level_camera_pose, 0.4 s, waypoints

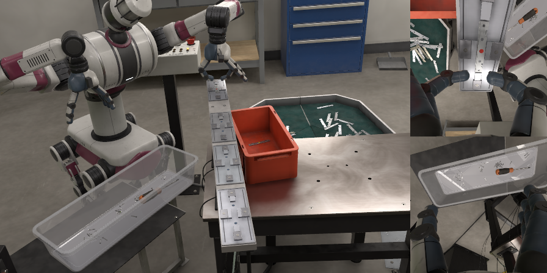R -440 597 1269, 0 100 0, 73 0 68, 126, tips 0 -75 145, 23 74 147, 0 74 147, -23 74 147. L -8 593 1442, -8 100 3, -100 -8 -5, 24, tips 0 21 129, 23 -103 129, 0 -21 131, -23 -101 130. Camera 1045, -4 50 87, 100 8 0
R390649567500600500573500568126t500500500i500500500m500500500r500500500 L498648611492600503400492495024t500500500i500500500m500500500r500500500

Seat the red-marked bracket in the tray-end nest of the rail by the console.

L505637621492600503400492496088t500533515m500467515r500499499
